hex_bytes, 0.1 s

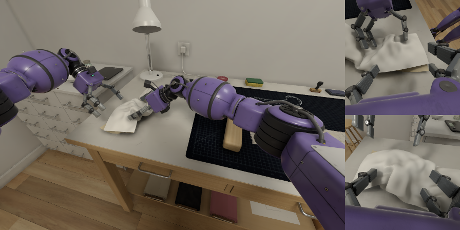R -163 393 523, -79 58 19, 31 11 94, 128. L -263 354 508, 66 70 -29, -30 -11 -95, 128. Camera 429, 0 63 78, 100 0 0

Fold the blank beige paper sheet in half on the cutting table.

7FE8027FD7FF8008010057CD7ED8767C97EC82800B
